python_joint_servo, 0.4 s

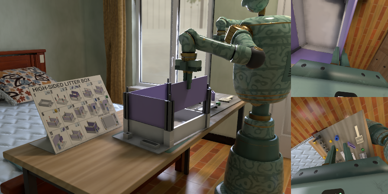R joints 112 46 -97 98 -115 114 -75, 480 -234 1134, 0 0 -100, -100 0 0, 24. L joints 117 144 -91 108 128 -136 -68, 37 641 1032, 0 -1 -100, -99 -16 0, 5. Torso joints 373. Base. Camera -746 1544 1265, 75 -62 -23, -64 -77 0
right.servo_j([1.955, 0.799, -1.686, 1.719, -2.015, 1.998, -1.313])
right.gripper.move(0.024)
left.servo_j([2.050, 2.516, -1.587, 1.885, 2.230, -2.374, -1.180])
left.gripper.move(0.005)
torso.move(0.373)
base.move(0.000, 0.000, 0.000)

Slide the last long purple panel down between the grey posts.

left.servo_j([2.074, 2.525, -1.610, 1.883, 2.201, -2.366, -1.195])
left.gripper.move(0.000)
